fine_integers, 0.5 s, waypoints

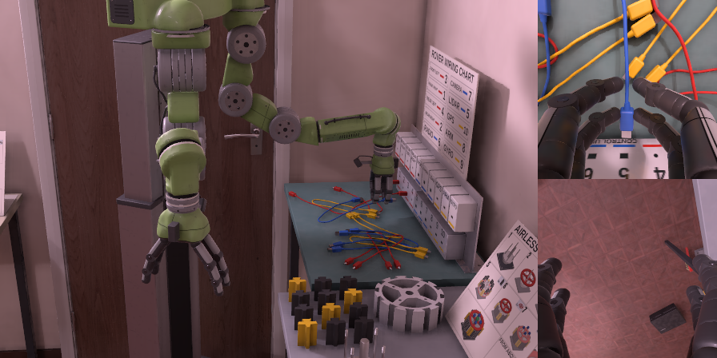R 297 -618 265, 0 0 -100, 100 7 0, 126, tips 18 -74 147, 18 74 147, -18 74 147, -18 -74 147. L 471 362 73, 0 1 -100, -41 91 1, 8, tips 19 12 147, 18 -12 147, -18 -14 147, -18 14 147. Base. Camera 847 -1629 918, -33 87 -37, 93 36 1
29663,-61770,26465,-21398,-22963,-5,12610,1842,-7384,14667,1842,7366,14673,-1842,7366,14673,-1842,-7366,14673,47092,36212,7339,-6504,30725,120,805,1852,1223,14652,1842,-1182,14675,-1842,-1400,14724,-1842,1384,14685,0,0,0

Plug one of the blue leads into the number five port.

29660,-61723,26493,-21405,-22970,-10,12610,1842,-7381,14668,1842,7362,14674,-1842,7362,14674,-1842,-7362,14674,50528,37170,5784,-6761,30586,51,823,1852,1231,14704,1842,-1212,14686,-1842,-394,14320,-1842,484,14385,10,8,0
